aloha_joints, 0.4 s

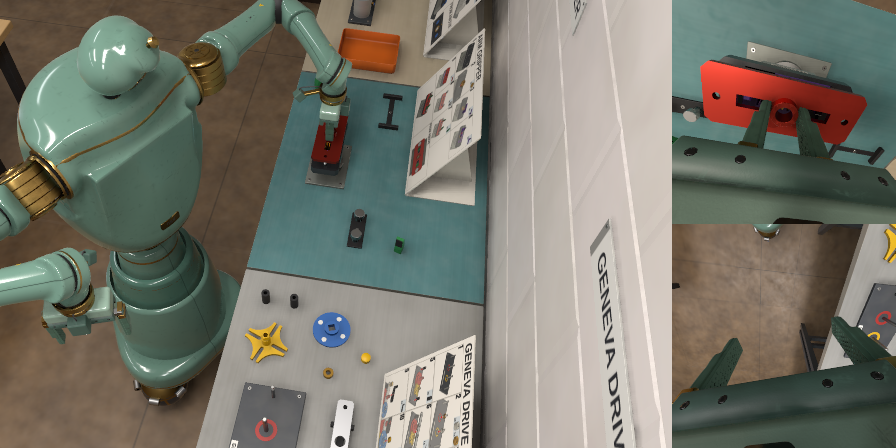R joints 140 73 -112 121 -114 125 -135, 370 -344 278, 0 0 -100, 65 76 0, 110. L joints 105 102 -97 129 125 -111 93, 300 450 142, 0 0 -100, -50 86 0, 32. Torso joints 326. Base. Camera 1026 -502 1407, -34 47 -82, 78 63 4
[1.832, 1.785, -1.700, 2.246, 2.179, -1.935, 1.618, 0.29, 2.443, 1.279, -1.952, 2.119, -1.990, 2.181, -2.364, 1.00, 0.326, 0.000, 0.000, 0.000]

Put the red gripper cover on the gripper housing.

[1.821, 1.787, -1.723, 2.245, 2.140, -1.896, 1.595, 0.00, 2.443, 1.280, -1.953, 2.119, -1.991, 2.181, -2.365, 1.00, 0.326, 0.000, 0.000, 0.000]
